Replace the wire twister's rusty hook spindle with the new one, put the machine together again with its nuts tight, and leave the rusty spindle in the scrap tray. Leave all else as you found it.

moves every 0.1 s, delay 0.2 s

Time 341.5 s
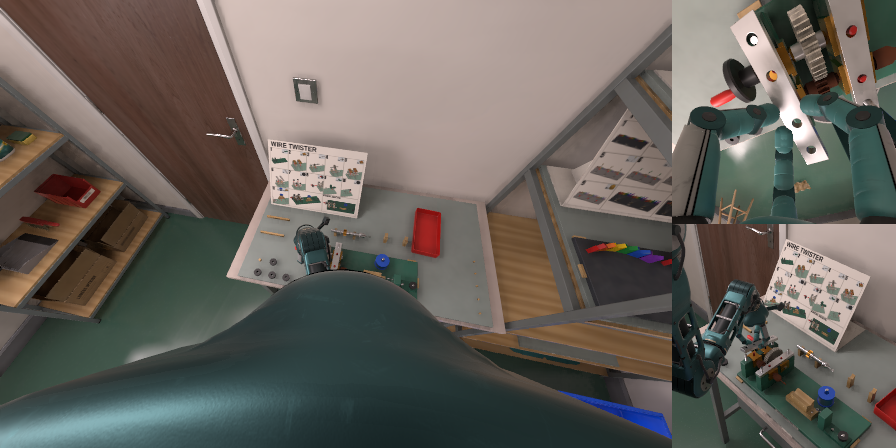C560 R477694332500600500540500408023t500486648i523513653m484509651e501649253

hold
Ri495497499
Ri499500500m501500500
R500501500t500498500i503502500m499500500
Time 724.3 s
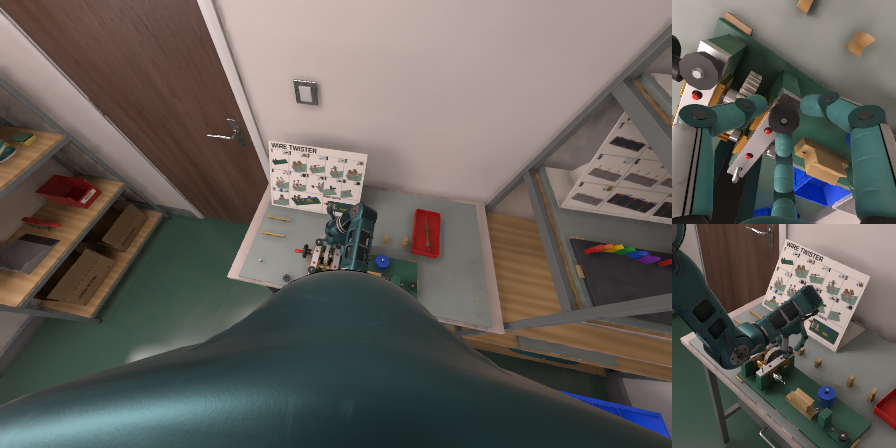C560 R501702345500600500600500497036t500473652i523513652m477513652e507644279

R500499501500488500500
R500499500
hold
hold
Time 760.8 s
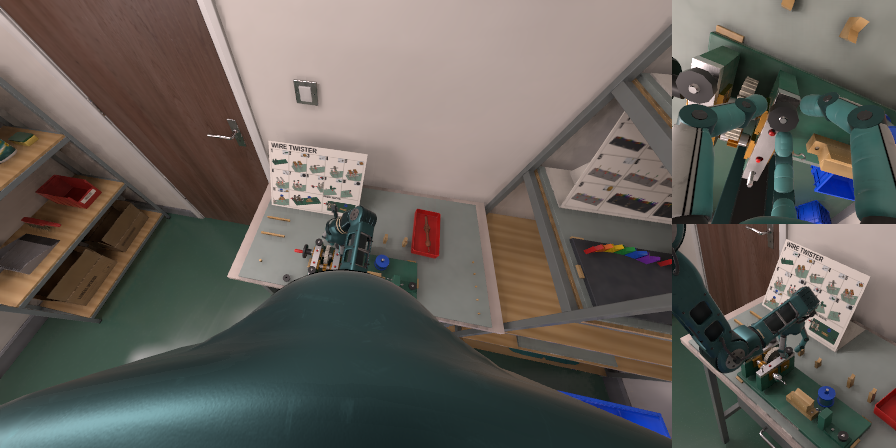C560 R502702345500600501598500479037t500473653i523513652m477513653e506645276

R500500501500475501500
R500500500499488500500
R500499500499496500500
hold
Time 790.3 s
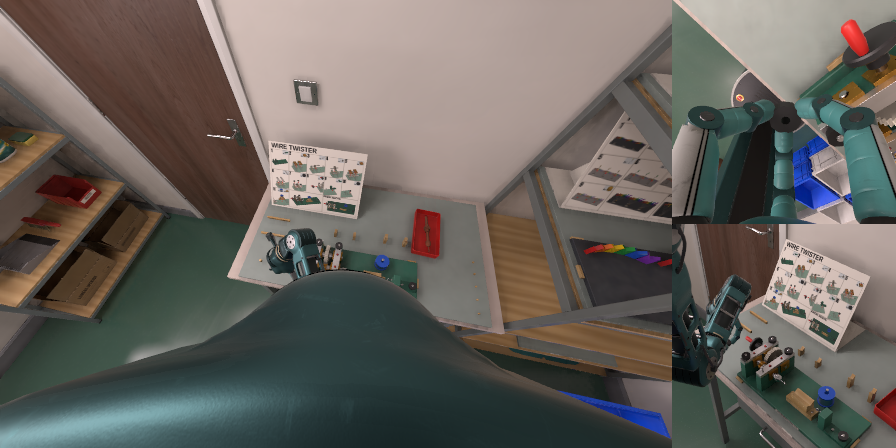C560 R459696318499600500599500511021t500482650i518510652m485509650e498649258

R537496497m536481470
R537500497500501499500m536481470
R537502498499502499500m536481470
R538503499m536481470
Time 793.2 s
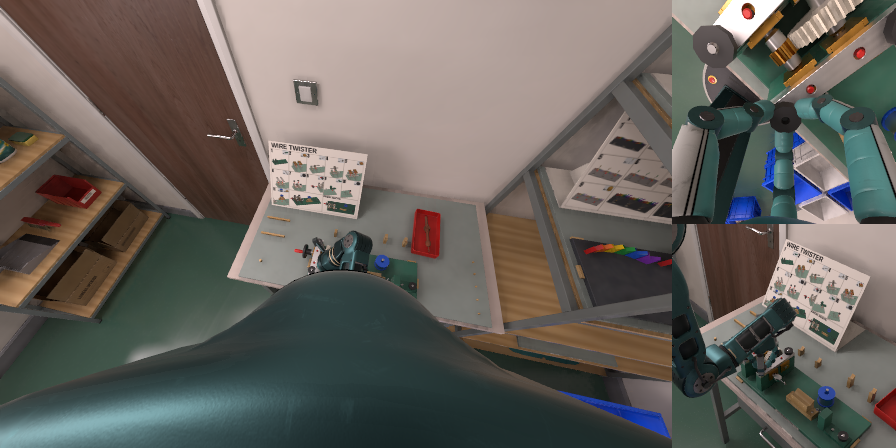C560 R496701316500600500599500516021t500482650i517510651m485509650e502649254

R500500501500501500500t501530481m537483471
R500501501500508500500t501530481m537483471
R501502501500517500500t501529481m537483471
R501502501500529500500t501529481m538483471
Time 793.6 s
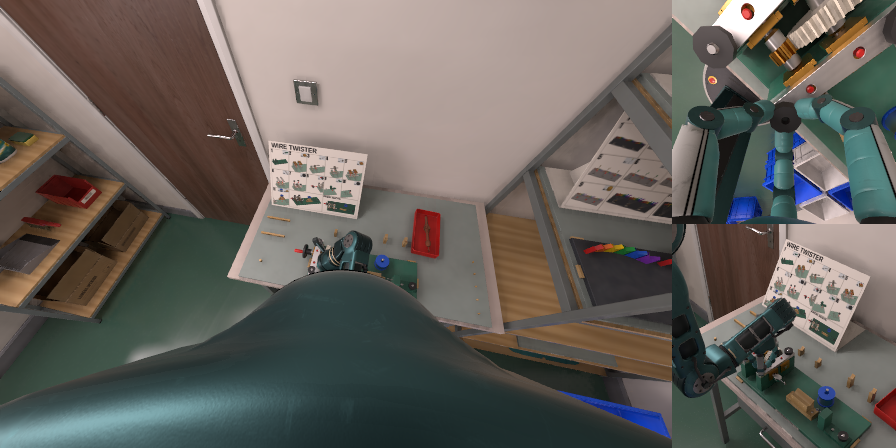C560 R496701316500600500599500514021t500482650i517510651m485509650e502649254

R502501501500540500500t501530481m538483471
R502499501500545500500t501530481m538483470
R502499501500547500500t501530481m538483470
R502500501501547500500t501530481m538483470
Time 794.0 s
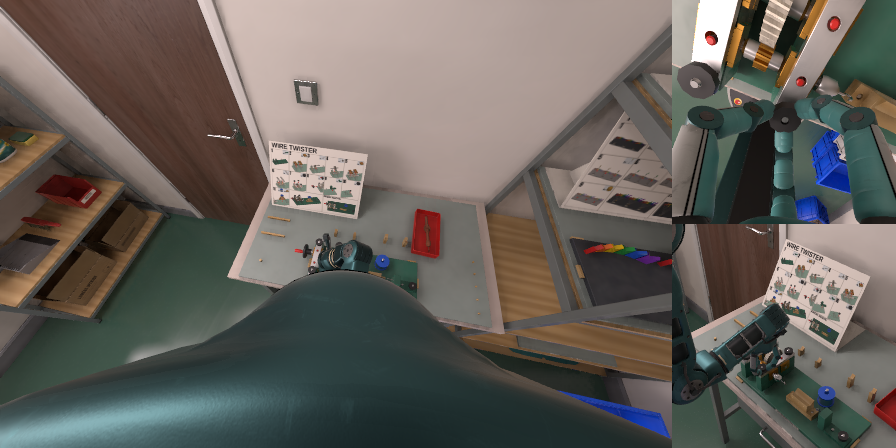C560 R497702316500600499594500467021t500481650i517510651m485509651e501649248

R503499501501546499500t501529482m538483471
R503499500500546499500t501529482i460477462m538483471
R503500500500543499500t501529482m538483471
R503499500501528500500t501529482m537483471
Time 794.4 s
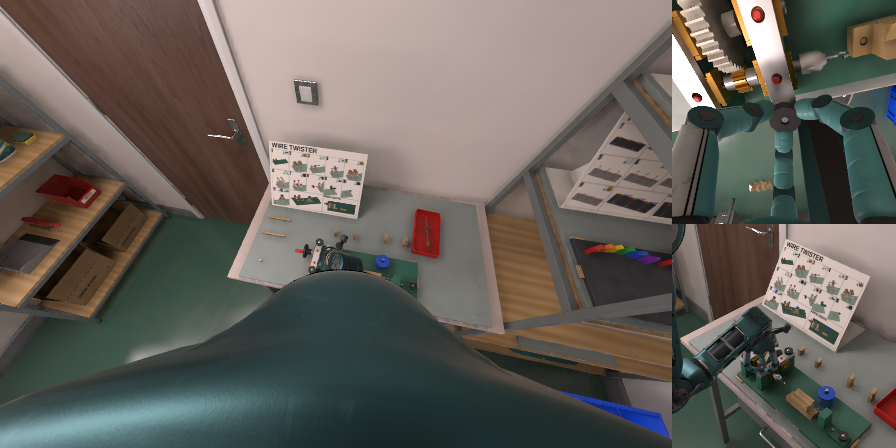C560 R497702317500600499552499415021t500481650i517510651m484509651e501648237

R503499500t501529482i460477463m537483471
Rt501528482m537484471
Rt501528482m537484471
Rt501522488i467481475m529486481
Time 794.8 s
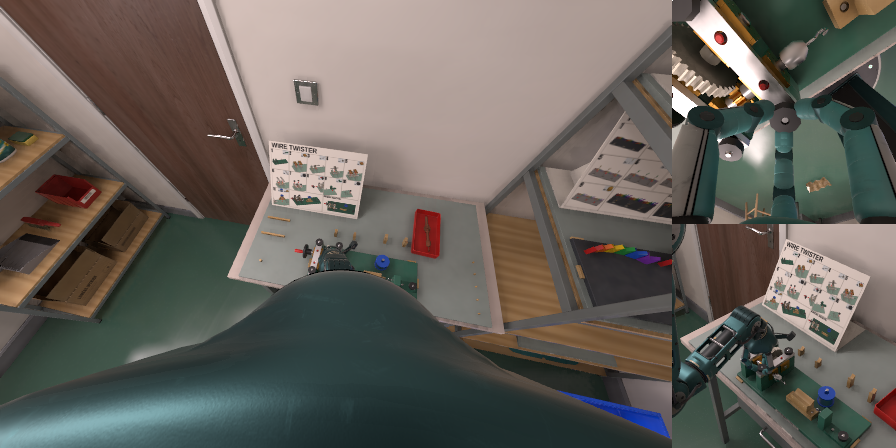C560 R497702317499600500521500402021t500482650i517510651m484509651e502648233

Rt500508497i487493494m511495495
Rt500499500i500500501m500500501
Rt500499500i501500500m499500500
Rt500499499i501501499m499500499
Rt500499499i501501499m499500499
Rt500498500i502501500m499500499
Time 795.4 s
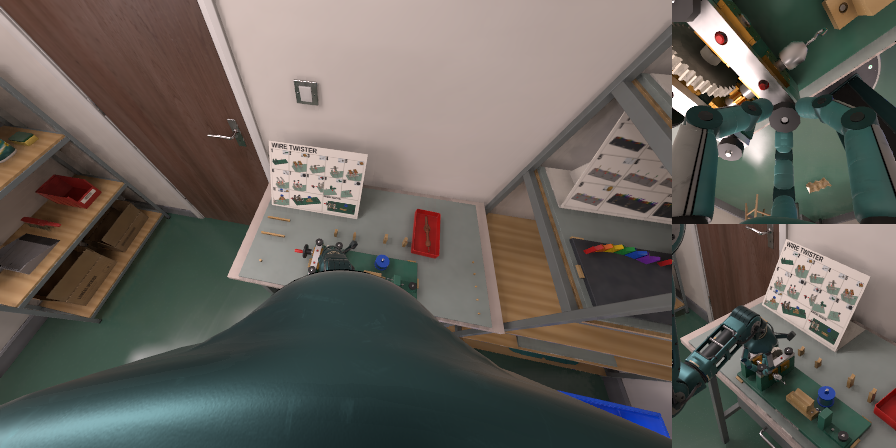C560 R497701317499600500521500402025t500479651i519511652m482510652e502648234

Rt500498500i502501500
R501500499500497500500t500499500
R500500499500481500500t500501500
R500501499500463499500m501499499
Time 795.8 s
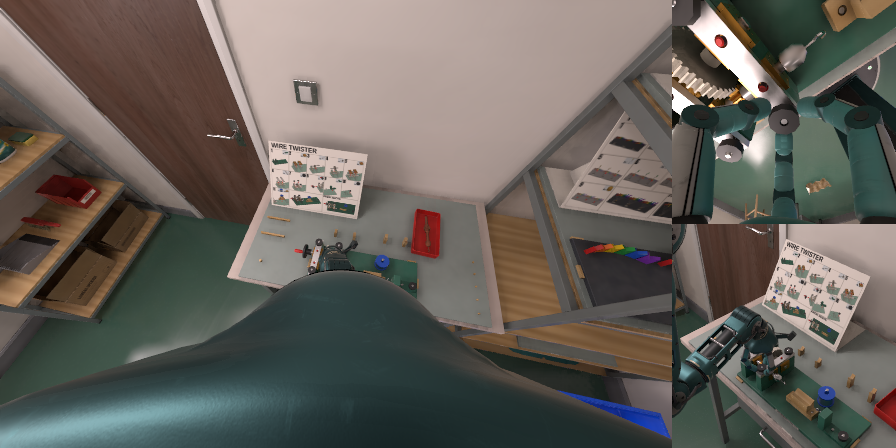C560 R497701317500600500521500402030t500477651i520512652m480512652e502648233

R500500500500454500500
R500500501500452500500
R500500501500451500500
R500500500500451500500
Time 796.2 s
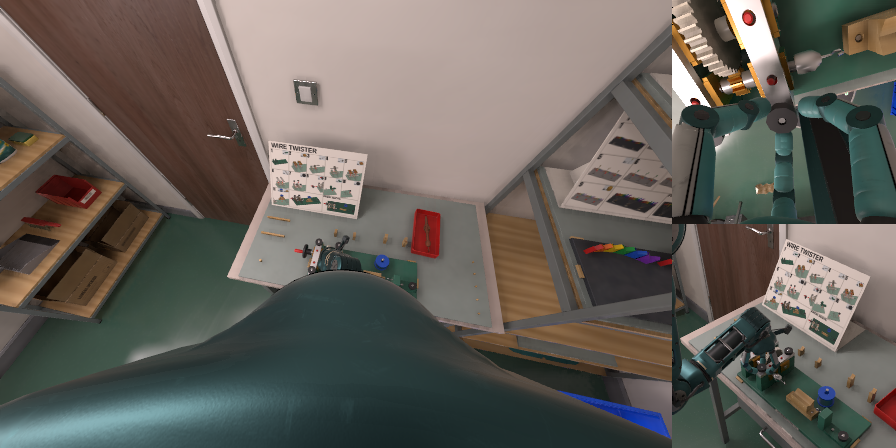C560 R497702316500600500562500421030t500477651i521512651m481511651e500648237

R501499500500451500500
R501499501499453500500
R501499501499465500500
R500499500499480500500t500501499
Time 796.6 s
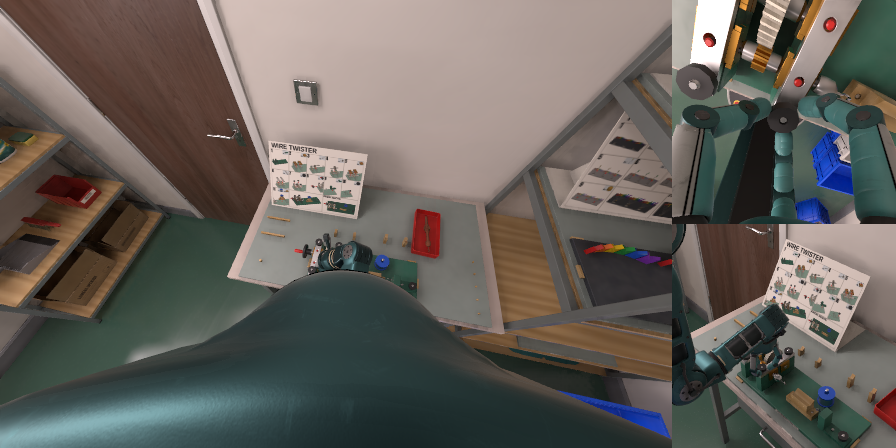C560 R497701316500600501599500483029t500478651i521512651m481511651e501649248

R500499499499491500500
hold
hold
Rt500496502i500500501m499501502
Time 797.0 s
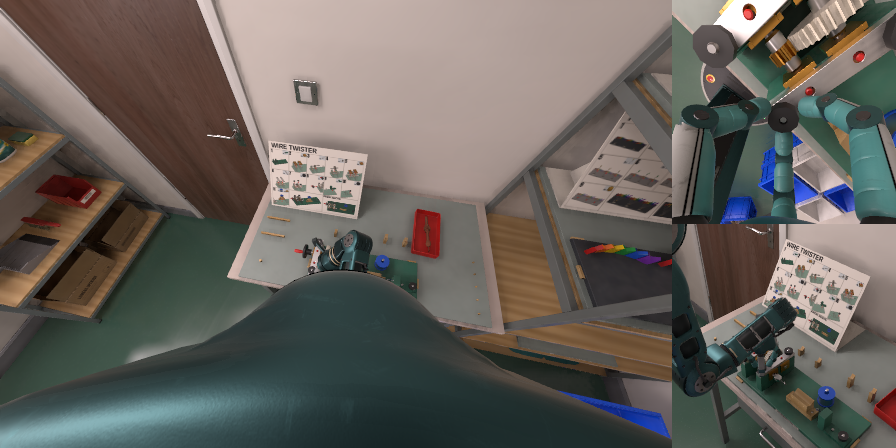C560 R497701316500600500598500519030t500477651i521512651m480511651e502649255

Ri498499501m501499502
hold
Ri496498500m504498500
Rt500503499i497498498m504498498
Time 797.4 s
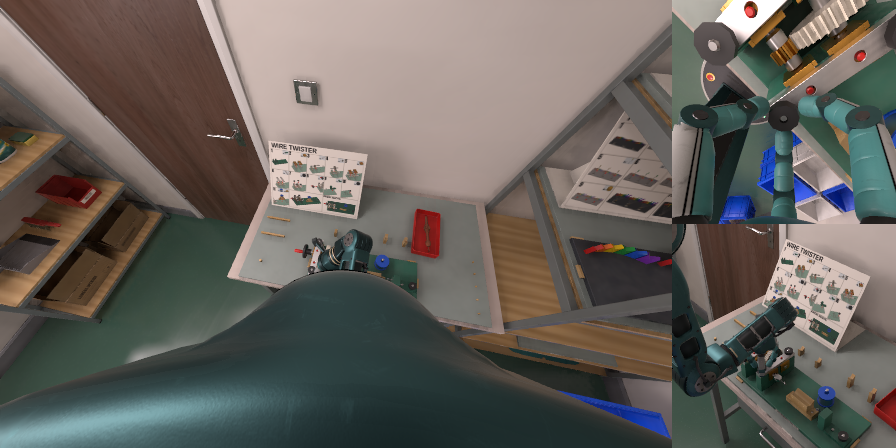C560 R497701316500600500598500520032t500475652i521512652m480512652e502649255

Rt500515494i484491491m517490490
Rt500527487i470483479m531482478
Rt500529483i464479471m536479470
R500499501500502500500t500527484
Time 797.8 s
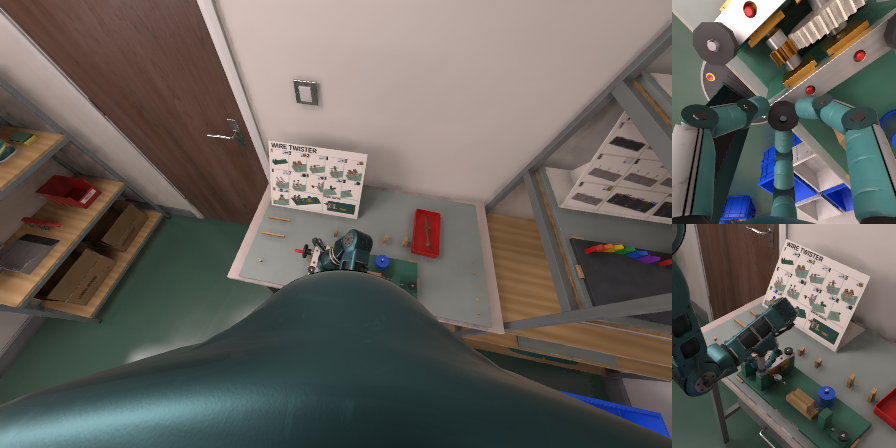C560 R497701316500600500598500519025t500478651i517510651m483510652e502649255

R500499501500516500500i464479470m535480470
R500499501500532500500t500528482i462478467m537479467
R500499501501540500500t500530481i461478465m539478465
R501499501501541500500
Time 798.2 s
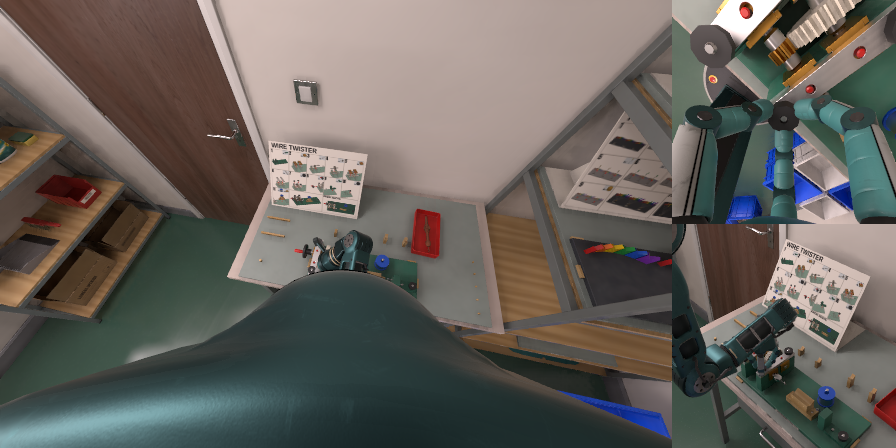C560 R497701316500600499599500510021t500480650i517510651m485509651e502649254

R501498501501541500500m539478465
R501498502500541500500
R501498501500541500500
R501498501501541499500
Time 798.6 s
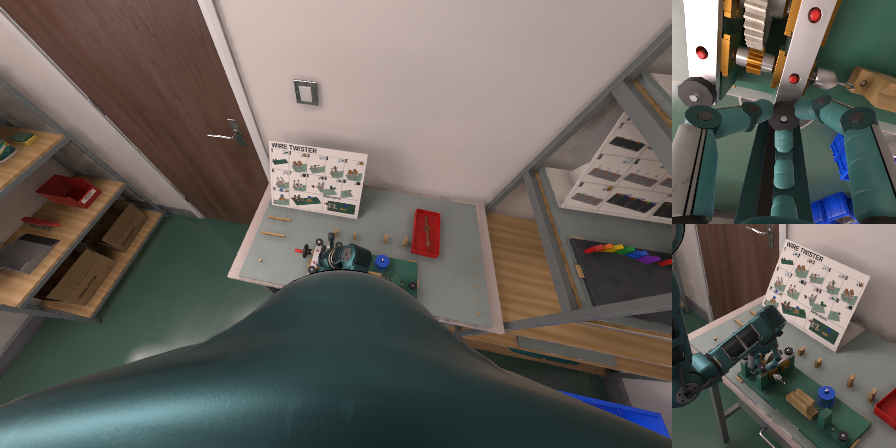C560 R497701316500600500587500452021t500480650i517510651m485509651e501649243

R502498501501542499500
R502498501501540499500t500524486i466481474m533482474
R502498501501526499500t500510496i485492493m514492493
Rt500499500i500500501m500500501
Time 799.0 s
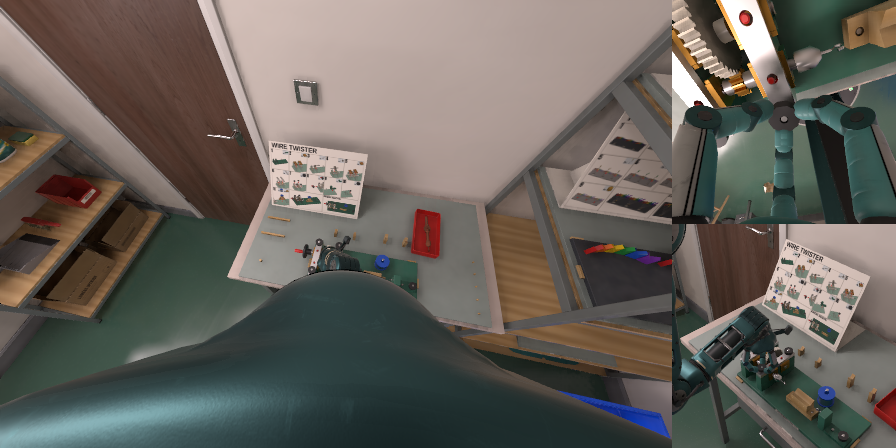C560 R497701316500600499543499410021t500480650i517510651m485509651e501648235

Rt500499500i501500500m499500500
Rt500498499i501501499m499500499
R501500501500500500500i501501499m500500499
R501500500t500499499m501499498
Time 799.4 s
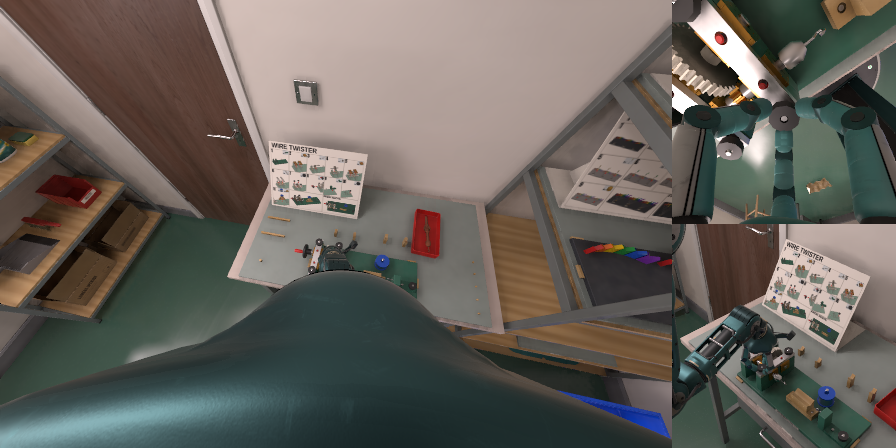C560 R497701317500600500521500402026t500478651i518511652m482510653e502648233

hold
R500500499500497500500t500501500
R500501499499482500500
R501501499499465500500m503498499
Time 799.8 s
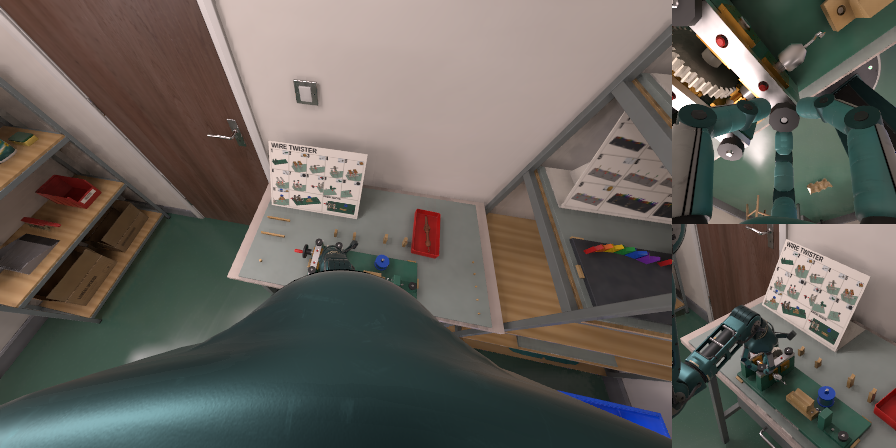C560 R497701317500600501521501402029t500477650i519511651m480512652e502648233

R501500500500455500500
R500500501500451500500m503498499
R500500501500450500500
R501500500500451500500t500502500
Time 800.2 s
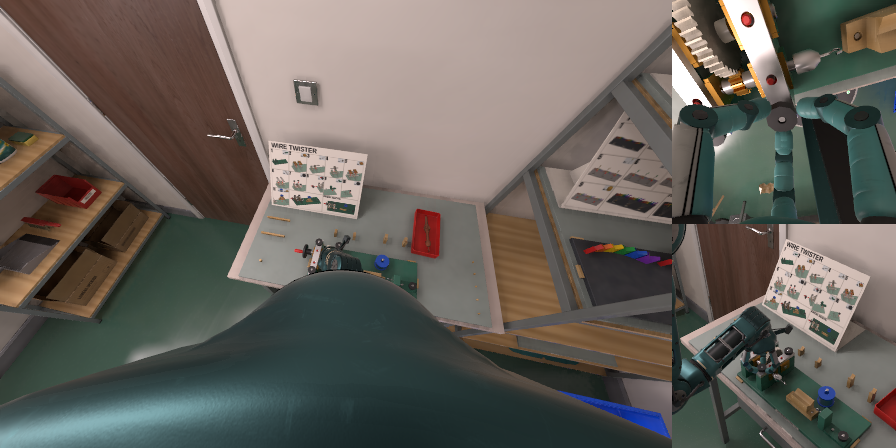C560 R497701317500600500560500420028t500477650i519511651m482511651e500648237

R501501500499451500500
R501501500499452500500
R501500500499463500500
R501500500499478500500
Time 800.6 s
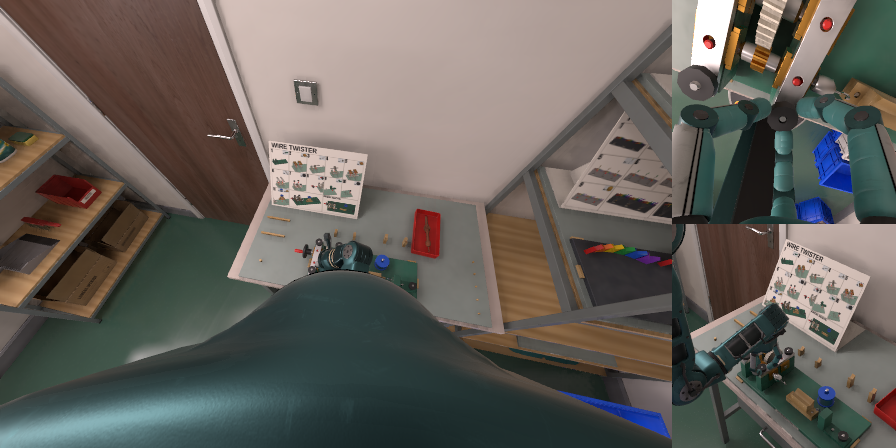C560 R497701317500600501598500481027t500478650i519511651m482511651e501649248

R501501500499490500500
hold
Rt500503499
Rt500497502i501501502m499501501
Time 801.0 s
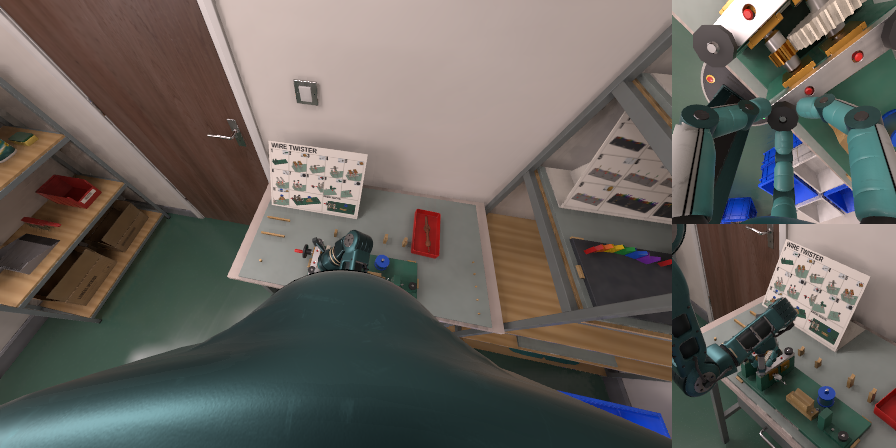C560 R497701317500600501598500519027t500478651i519511651m482511651e502649255

Rt500496502i498499501m498501501
R500500500500501500500m497502501
R500500500500514500500t500503499i496498498m503498499
R500500499500531500500t500518492i480488488m521488488
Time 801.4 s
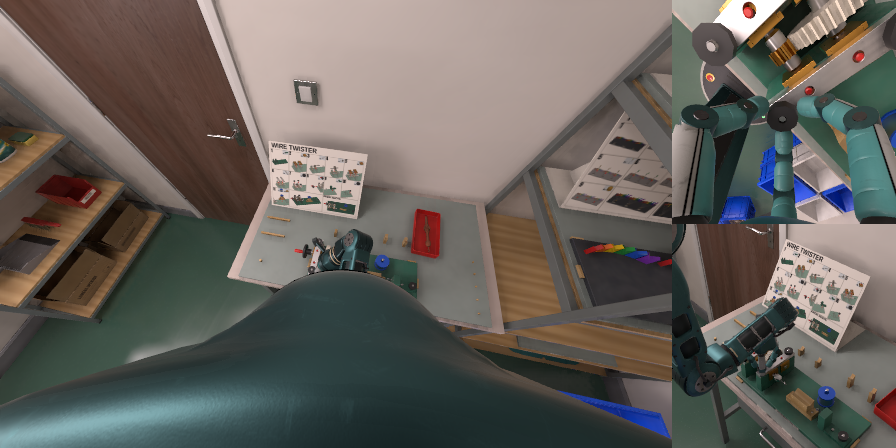C560 R497701317500600500598500519030t500475652i519511652m481511652e502649255

R500500499500540500500t500503500i501500500m502499500
R499499499500541500500t500504499i493496498m506497498
R499499499500541500500t500518492i477487486m522487487
R499500500500542500500t500531481i463479469m537479470
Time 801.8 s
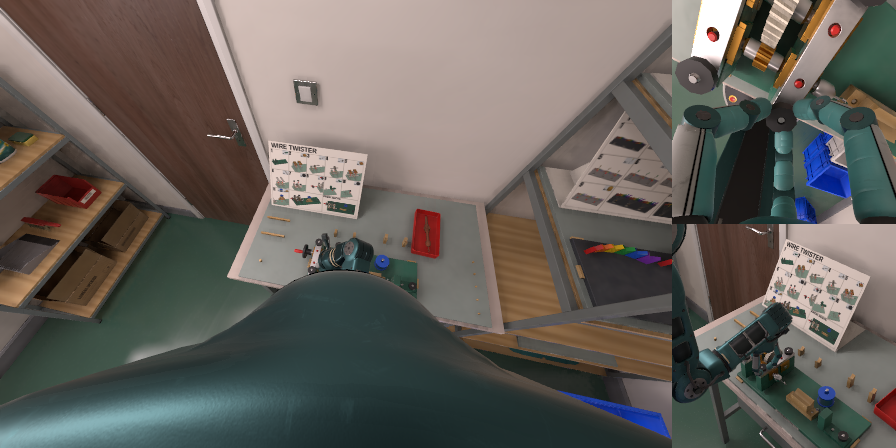C560 R497701317500600500597500475025t500478652i517510651m482510651e501649249

R499500500501542500500t500533478i461478464m539478465
R499499500501541500500t500532479i463478466m538478466
R499499501501541499500
R499499501501541499500
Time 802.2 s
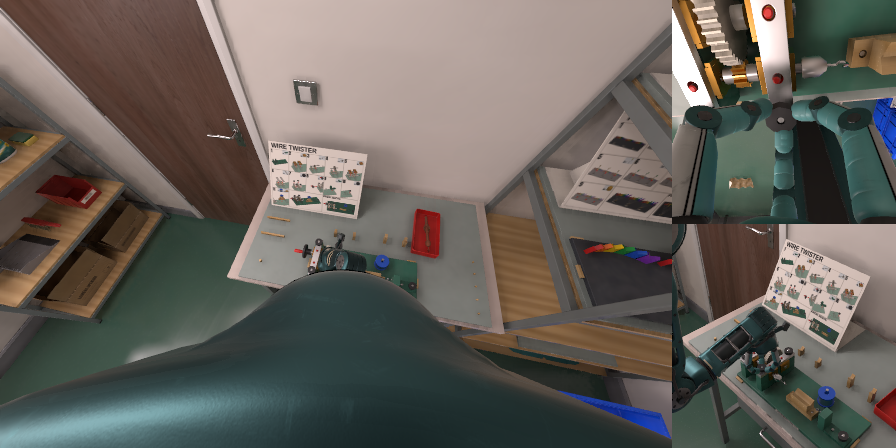C560 R497701316500600499564500423021t500479651i515508650m484509651e500649239

R499498502501528500500
R499499502501511500500
hold
hold
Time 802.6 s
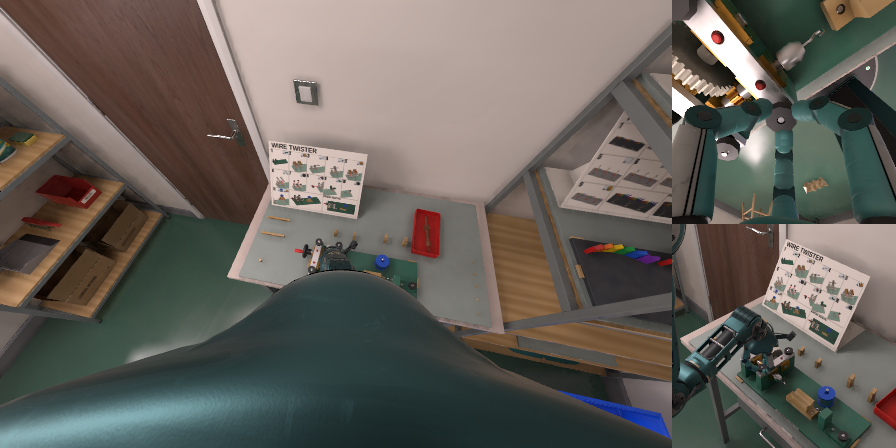C560 R497701316499600499521500402021t500479651i515508650m484509651e501648234

Rt500528483i467481473m533481473
Rt500512494i484491491m516491491
Rt500499500i500500501m500500501
R500499503t500499500i501500500m499500500
R500499503t500499500i501500500m499501500
Rt500498500i501500499m499500499
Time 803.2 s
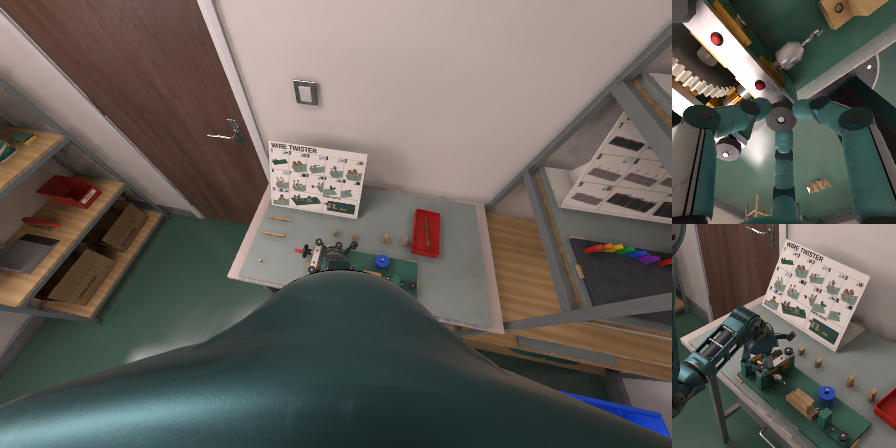C560 R497701317500600500521500402024t500477651i516509652m483510652e502648233

Rm499500499
Rt500499500i500500499
R500500501500498500500t500501500i500500499
R500500500500484500500
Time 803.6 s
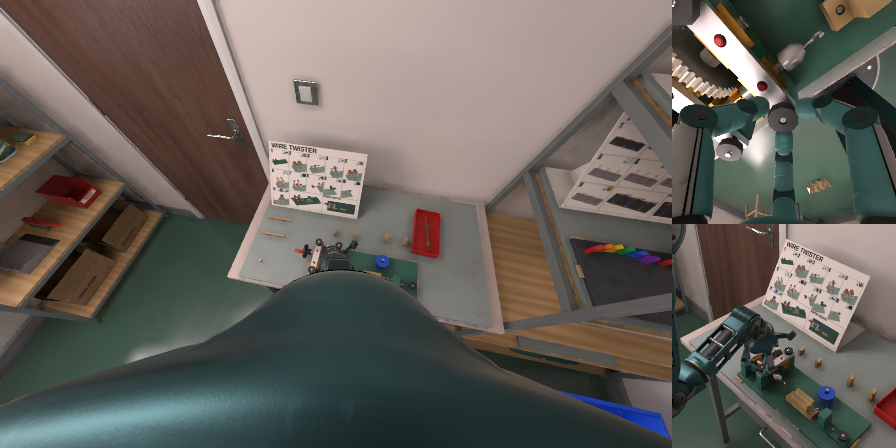C560 R497701317500600500521500402029t500475651i518511651m480511651e502648233

R500500499499466500500
R500500500500456500500
R500501501500452500500i501501500m499500500
R501501501500451500500
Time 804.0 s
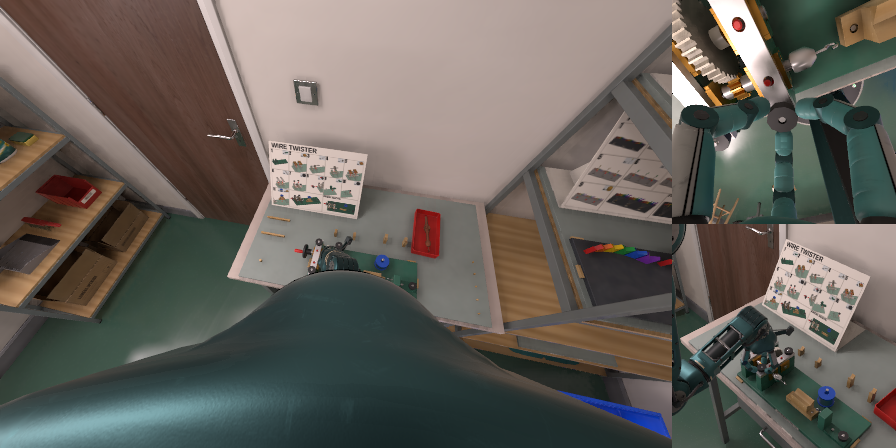C560 R497701317500600500552500414028t500476651i518511651m480511651e501648235

R501500500500451500500
R500499500500451500500t500499500i502501501m499501500
R500500500499451500500t500498501i503501501m498501501
R500500500499462500500
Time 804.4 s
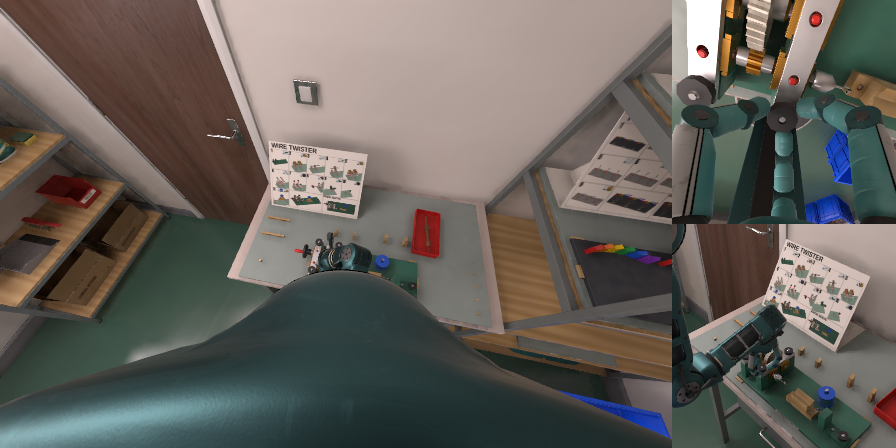C560 R497701317501600501596500471030t500476651i519511651m480512651e500649245

R500500500499477500500t500498501i502501501
R500500500499490500500i502501501m499501501
R500500500499497500500t500499500
Rt500499500
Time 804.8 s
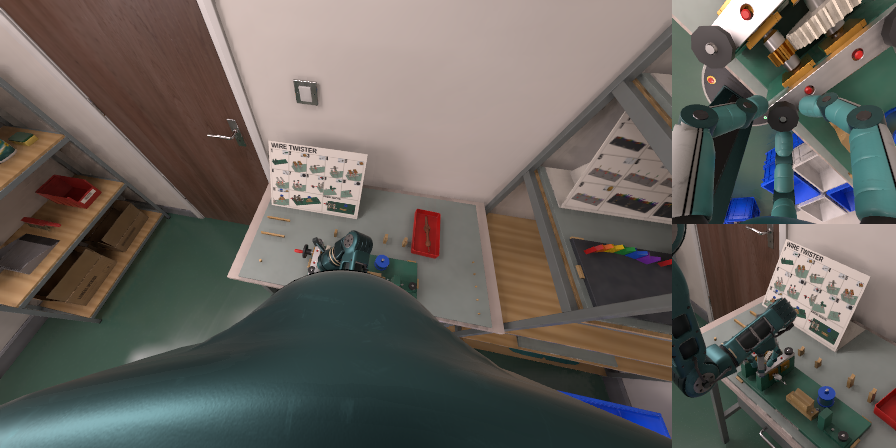C560 R497701316500600501598500518034t500474652i522513652m478513652e502649254

Rt500501500i499500500m501499500
Rt500505500i496498500m505497500
hold
Rt500505500i496498500m505497500
Rt500502500m502499500
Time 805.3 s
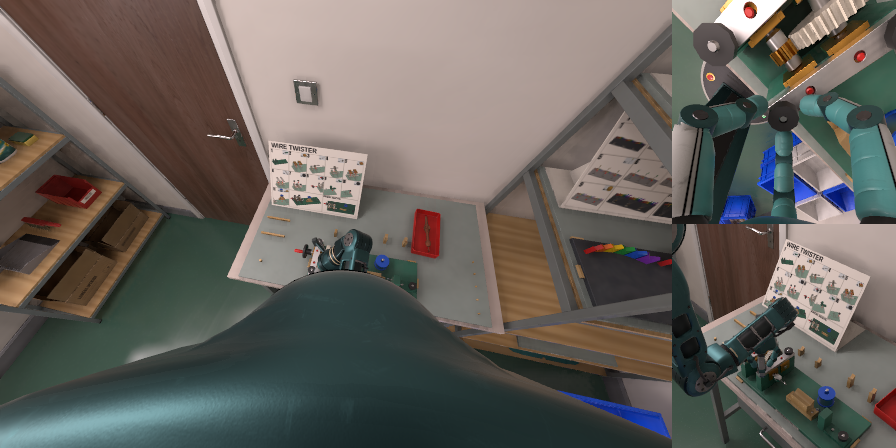C560 R497701316500600500598500519033t500475652i522513652m479512653e502649255

Rt500512495i486492493m515491492
Rt500523487i472484481m528484480
R501500500500512500500t500528483i467481475m533481474
R501499500500529500500t500525485i471483478m530483477
R500499500501539500500t500526485i470483478m531482477
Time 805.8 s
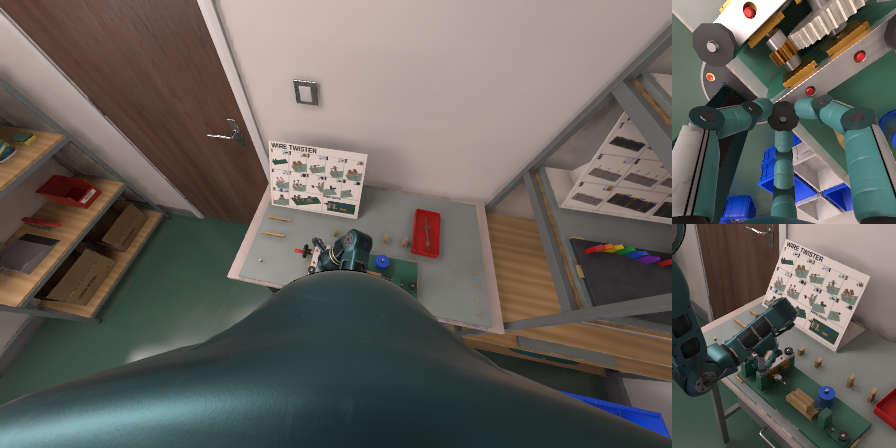C560 R497701316500600500598500519023t500480652i517510651m484509652e502649255

R500499500501541500500t500527484m532482476
R500499500501541500500t500528483i469482476m532481474
R500499501500541500500
R500499501500542500500
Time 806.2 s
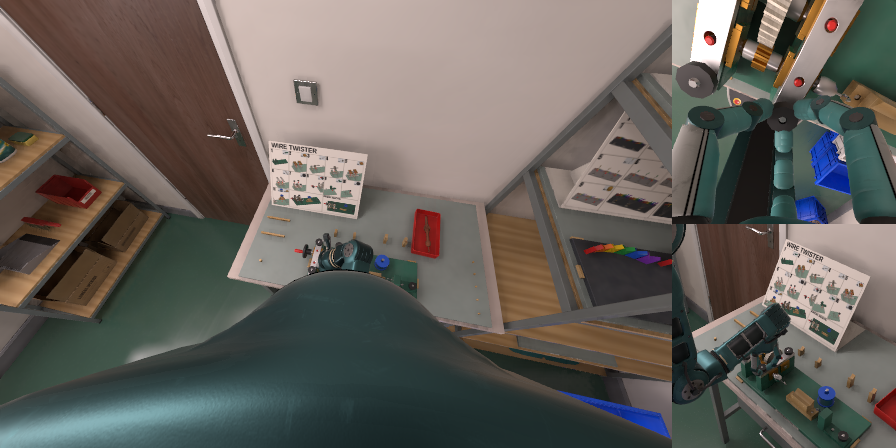C560 R497701317500600500595500469021t500480652i516509651m484509651e501649247

R500499501501542499500
R500499501501541499500
R501499501501540500500t500526485i471483479m530482477
R501499501501529500500t500512494i486492492m515491492
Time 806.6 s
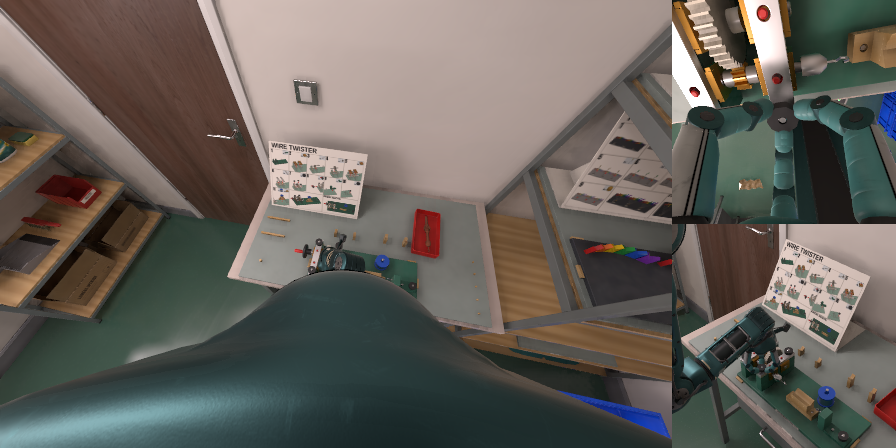C560 R497701317500600499559499419021t500480651i516509651m484509651e500648237

R501499501501513500500t500499500i500500501m500500501
Rt500499500i501500500m499500500
Rt500499500i501501500m499500500
Rt500498500i501501499m499500499
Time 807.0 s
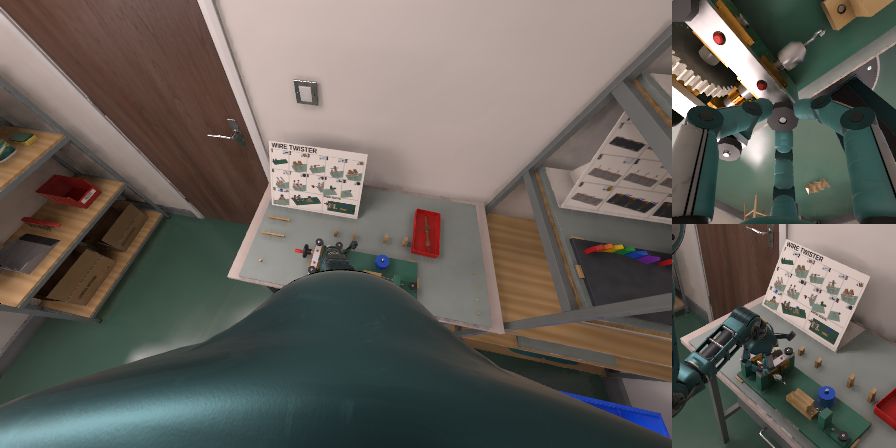C560 R497701317500600501521501402023t500479652i517510651m483510652e502648233

Rt500497500i502501500m499501499
Ri502501500
hold
Rm500500499
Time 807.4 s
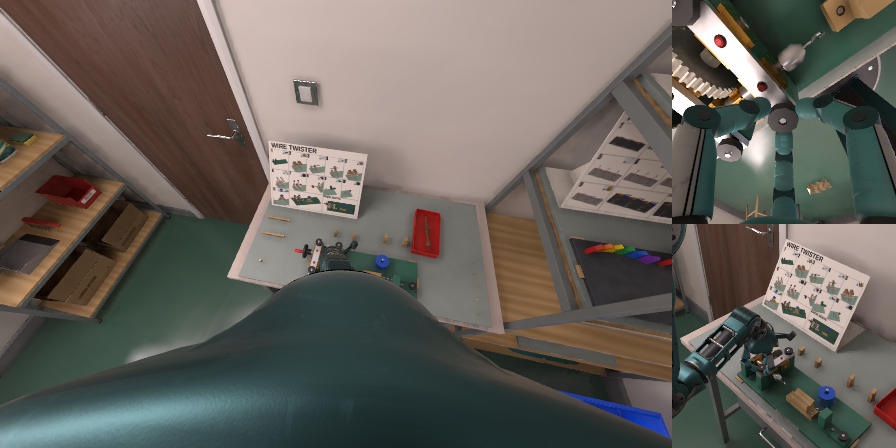C560 R497701317500600501521501402029t500476652i519511651m480512652e502648233

R500500500499499500500
R500500500499486500500
R500500499499468500500
R500500500500456500500i501501500m499501501
R500500500500452500500t500499500i502501500m498501501
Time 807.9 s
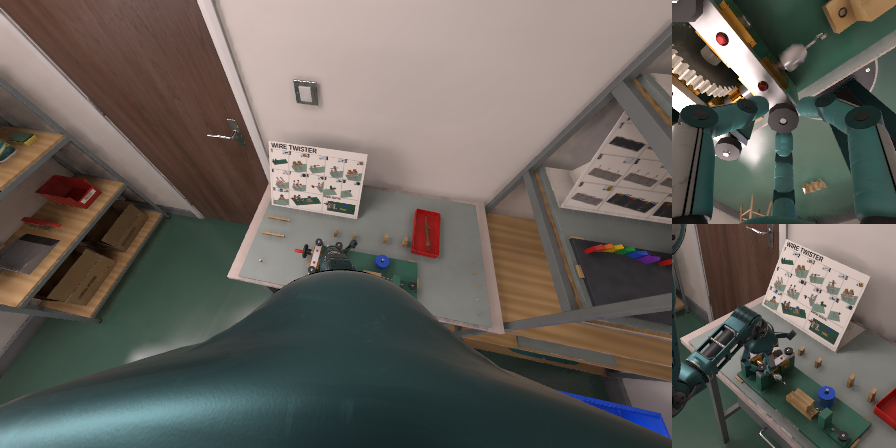C560 R497701317500600500529500404031t500475652i520512652m479512651e501648234

R500500501500451500500m498501501
R500500501500451500500t500498501i502501501m498501501
R501500501500451500500
R501500500499451501500
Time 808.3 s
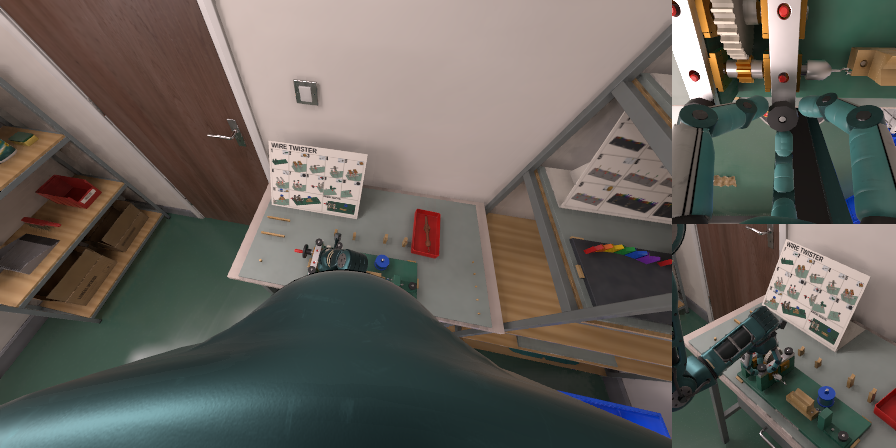C560 R497701317501600500583500444034t500474652i522512652m478513652e500649242

R500500500499461501500
R500500501499476500500
R500500500499488500500
hold
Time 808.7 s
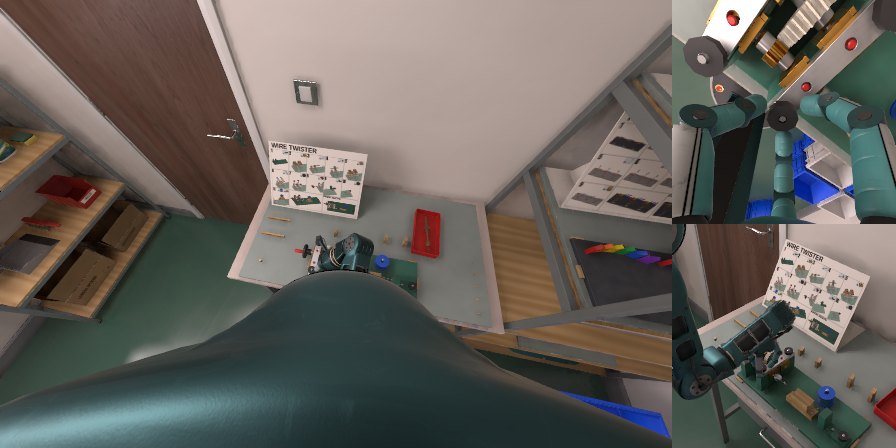C560 R497701316500600501600500509037t500473653i523513652m477513653e502649253

hold
Rt500501500m501500500
Rt500506500i496498500m505497500
hold
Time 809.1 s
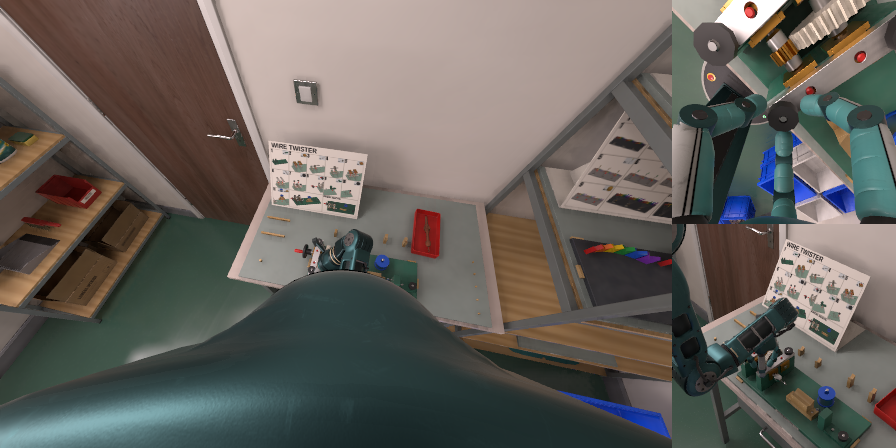C560 R497701317499600500598501520037t500473653i523513652m477513653e502649256

Rt500506500i496497500m505497500
Rt500502500i498499500m501499500
Rt500510495i489494494m511493494
Rt500518491i479488488m522488487
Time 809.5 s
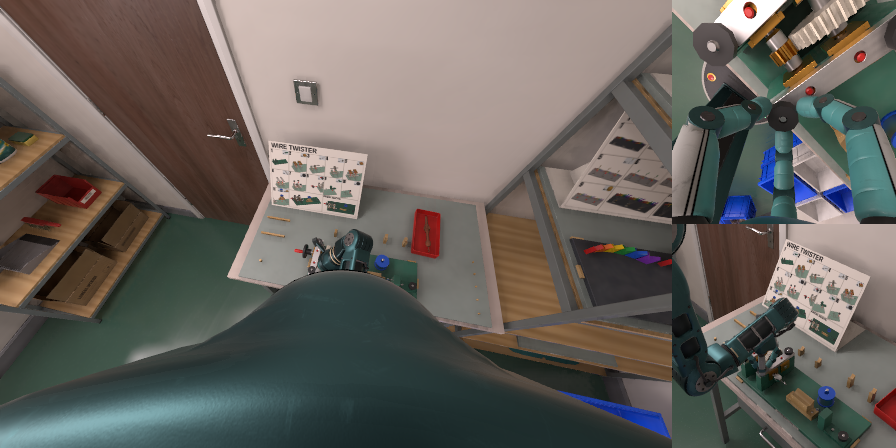C560 R497701316499600500598501519027t500478653i519511653m482511653e503649255

R501500500500511499500t500521489i476486485m525486484
R501500500500528499500t500521489m524486484
R500499500501538500500i477487485m524486484
R500499500501541500500t500524487i475485483m527484481
R500499500501541500500t500523487
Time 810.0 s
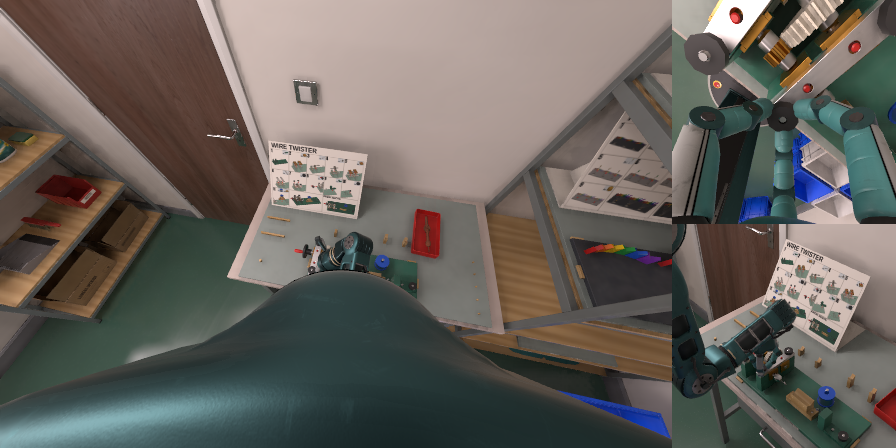C560 R497701316500600499600500500022t500480652i516509651m484509651e502649252

R500499501500541500500m526484482
R500499501500541500500m527484481
R500499501501541499500
R501499501501541499500t500524487i474485482m528483480
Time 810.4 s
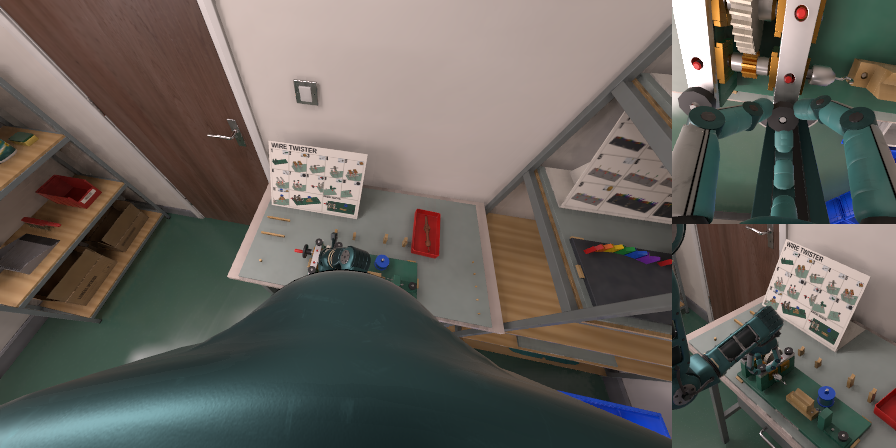C560 R497701317500600499582500442022t500480652i516509651m484509651e500649242

R501499501501542500500
R501498502501531500500t500525486i473484481m528483479
R501498502501514500500
hold
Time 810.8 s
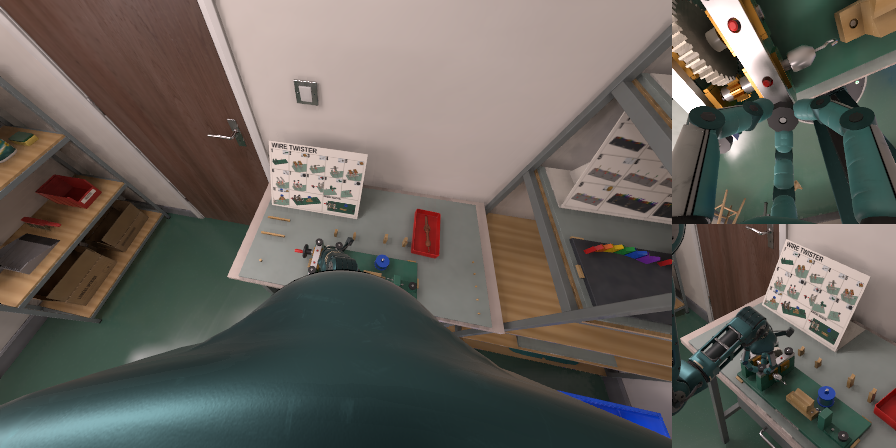C560 R497702317500600499533500406022t500480652i516509651m484509651e501648234

hold
Rt500517491i481489488m521487487
Rt500505498i494496497m506496497
Rt500499500i501500500m499500500
Rt500499500
Rt500498500i501501500m499500500
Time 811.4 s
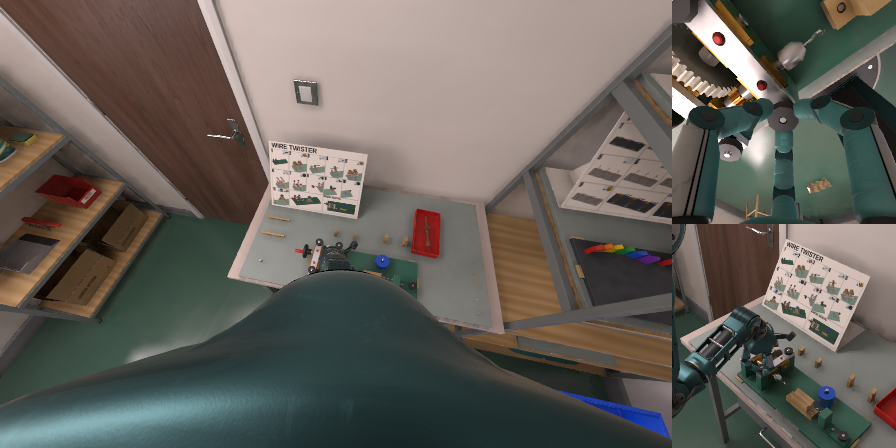C560 R497701317500600500521500402023t500480652i517510651m483510652e502648233

Rt500498499i501501499m499500499
Rt500496500i503502500m499501499
Rt500497500
Ri502501500
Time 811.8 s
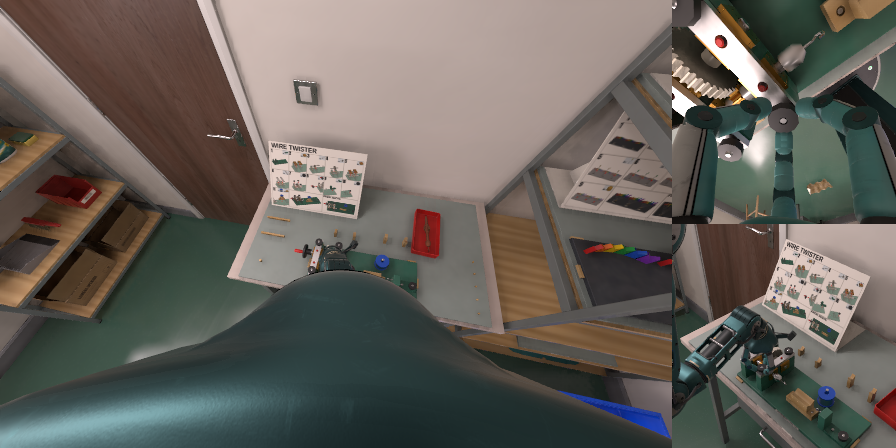C560 R497701317500600501521501402028t500477652i519511651m479512653e502648233

Rm500500499
R500501499499496500500
R500501499499479500500
R500501499500462500500
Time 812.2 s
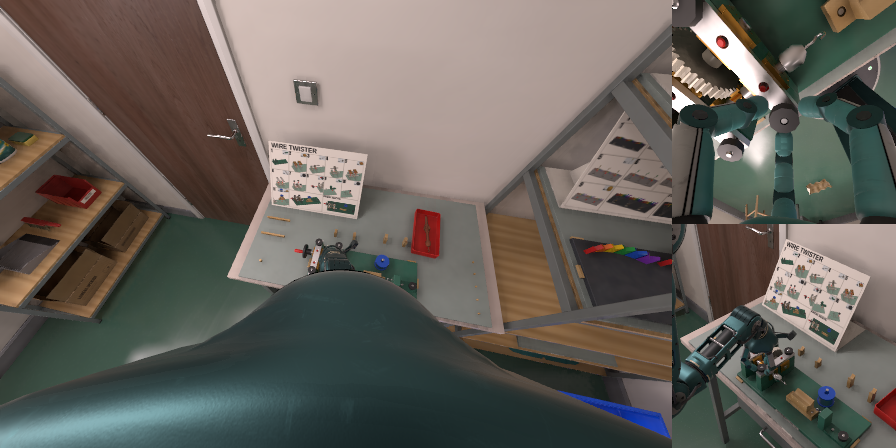C560 R497701317500600500522500402033t500475652i521512651m479512651e502648233

R500500500500454500500t500499500i501501501m499501501
R500499500500451500500
R500500501500451500500i502501501m498501501
R500500501500451500500
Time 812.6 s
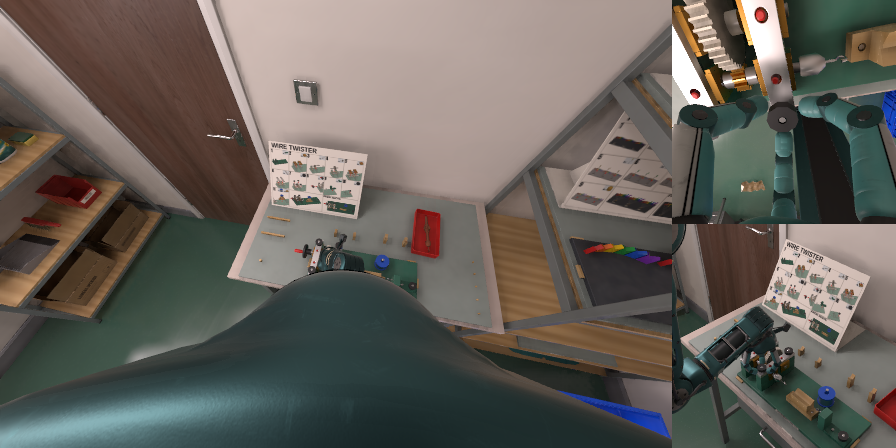C560 R497701317500600500570500429034t500474652i522512652m478513652e500649238

R500500501499451500500
R500500500499453500500
R500500500499466500500
R500500500499482501500
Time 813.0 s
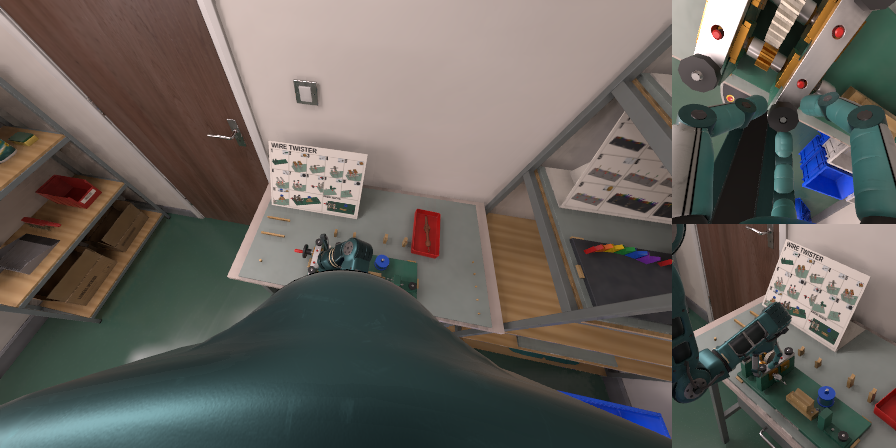C560 R497701317500600501600500494036t500474652i523513652m477513652e501649249

R501500500499493500500
R501500500500498500500
hold
Rt500502500i498499500m502499500
